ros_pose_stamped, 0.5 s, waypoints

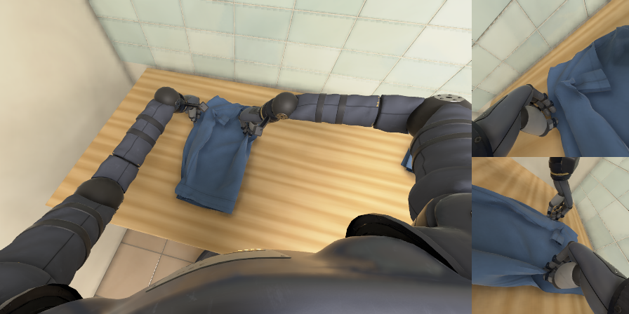R 535 -145 829, 0 0 -100, 77 64 0, 0, tips 15 39 125, 21 51 126, 4 50 126, -13 47 122, -28 49 109. L 661 41 816, 1 0 -100, -91 41 -1, 8, tips 15 -35 124, 21 -58 125, 4 -58 125, -12 -59 121, -28 -61 109. Base. Head -11 60. Camera 114 -13 1414, 49 -10 -87, -20 -98 0
right_pose: {position: {x: 0.5352, y: -0.1449, z: 0.8288}, orientation: {x: -0.423, y: -0.906, z: 0.002, w: 0.001}}
right_gripper: {position: 0.0000}
right_thumb: {thumb_x: 0.0150, thumb_y: 0.0389, thumb_z: 0.1254}
right_index: {index_x: 0.0215, index_y: 0.0505, index_z: 0.1257}
right_middle: {middle_x: 0.0040, middle_y: 0.0498, middle_z: 0.1255}
right_ring: {ring_x: -0.0127, ring_y: 0.0470, ring_z: 0.1219}
right_little: {little_x: -0.0280, little_y: 0.0493, little_z: 0.1093}
left_pose: {position: {x: 0.6607, y: 0.0411, z: 0.8155}, orientation: {x: -0.544, y: 0.839, z: -0.003, w: 0.002}}
left_gripper: {position: 0.0080}
left_thumb: {thumb_x: 0.0153, thumb_y: -0.0353, thumb_z: 0.1242}
left_index: {index_x: 0.0212, index_y: -0.0581, index_z: 0.1250}
left_middle: {middle_x: 0.0041, middle_y: -0.0584, middle_z: 0.1250}
left_ring: {ring_x: -0.0121, ring_y: -0.0591, ring_z: 0.1212}
left_little: {little_x: -0.0279, little_y: -0.0609, little_z: 0.1094}
base: {forward: 0.0000, left: 0.0000, turn_left: 0.000}
head: {pan: -0.200, tilt: 1.052}

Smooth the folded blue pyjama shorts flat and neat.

right_pose: {position: {x: 0.5323, y: -0.1562, z: 0.8324}, orientation: {x: -0.423, y: -0.906, z: 0.002, w: 0.002}}
right_thumb: {thumb_x: 0.0201, thumb_y: 0.0800, thumb_z: 0.1028}
right_index: {index_x: 0.0183, index_y: 0.0275, index_z: 0.1140}
right_middle: {middle_x: 0.0048, middle_y: 0.0393, middle_z: 0.1195}
right_ring: {ring_x: -0.0127, ring_y: 0.0477, ring_z: 0.1219}
right_little: {little_x: -0.0278, little_y: 0.0495, little_z: 0.1093}
left_pose: {position: {x: 0.6605, y: 0.0416, z: 0.8107}, orientation: {x: -0.544, y: 0.839, z: 0.000, w: 0.001}}
left_gripper: {position: 0.0109}
left_thumb: {thumb_x: 0.0151, thumb_y: -0.0353, thumb_z: 0.1238}
left_index: {index_x: 0.0216, index_y: -0.0630, index_z: 0.1264}
left_middle: {middle_x: 0.0041, middle_y: -0.0585, middle_z: 0.1250}
left_ring: {ring_x: -0.0121, ring_y: -0.0590, ring_z: 0.1211}
head: {pan: -0.199, tilt: 1.052}
